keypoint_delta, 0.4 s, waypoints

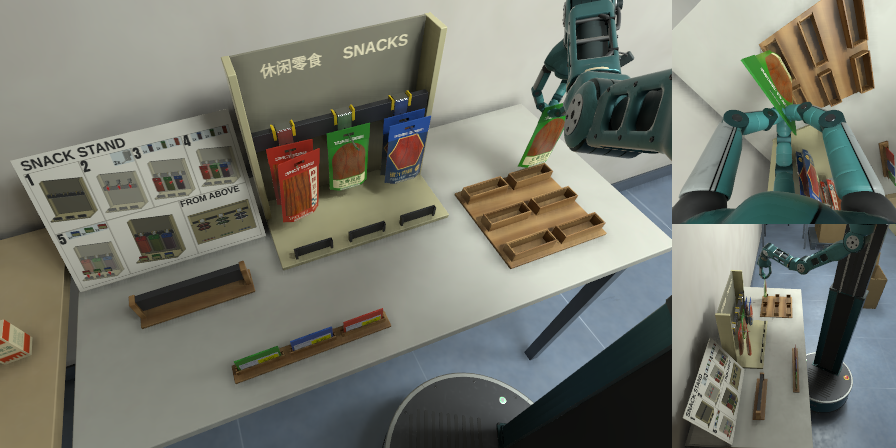R 444 543 730, 0 100 0, -64 0 -77, 0, tips 0 -6 149, 8 5 150, -5 3 149. Base. Camera 765, -3 79 62, 100 3 0

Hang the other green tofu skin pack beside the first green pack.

R373494449515499524479499482t500522485i470483473m528484475 B500500500
